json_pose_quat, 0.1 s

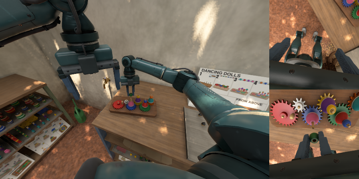R 531 -183 159, -19 4 -98, -25 -97 1, 22. L 352 -14 376, 0 0 -100, 0 -100 0, 110. Base. Camera 109 -33 549, 72 -30 -62, -39 -92 0
{"right": {"position": [0.531, -0.183, 0.159], "rotation": [0.009, -0.987, 0.128, 0.098], "gripper": 0.022}, "left": {"position": [0.352, -0.014, 0.376], "rotation": [0.000, -1.000, 0.000, 0.000], "gripper": 0.110}, "base": [0.000, 0.000, 0.000]}

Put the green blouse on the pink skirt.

{"right": {"position": [0.532, -0.183, 0.146], "rotation": [0.010, -0.987, 0.128, 0.096], "gripper": 0.015}, "left": {"position": [0.352, -0.014, 0.377]}}
